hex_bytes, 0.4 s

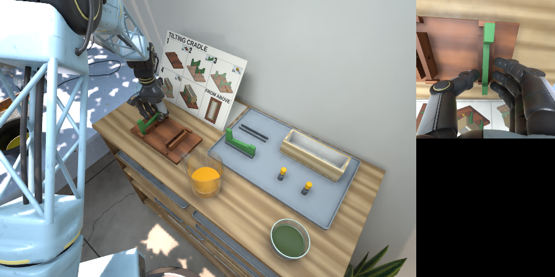R -247 688 695, -4 100 2, -78 -4 63, 26, tips 0 -25 175, 30 25 178, 0 25 178, -30 22 178. Base. Camera 756, -3 78 63, 100 4 0

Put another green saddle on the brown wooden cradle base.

8008037DC800800800CC48007C280180080D800800812800800838801800800800
